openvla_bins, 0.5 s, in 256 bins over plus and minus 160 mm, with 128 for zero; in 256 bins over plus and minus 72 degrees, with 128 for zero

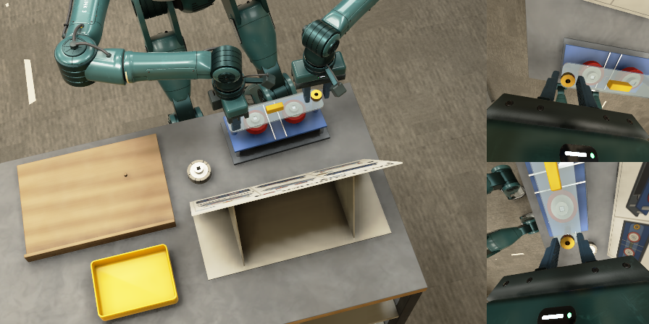R -24 -100 1654, 5 46 89, 33 83 -45, 34. L 167 -155 1673, 4 46 88, -98 21 -6, 35. Base. Camera 1533, -4 -46 -88

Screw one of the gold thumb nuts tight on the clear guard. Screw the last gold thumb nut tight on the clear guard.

128 128 128 124 87 49 79 128 128 128 124 81 38 80 128 128 128
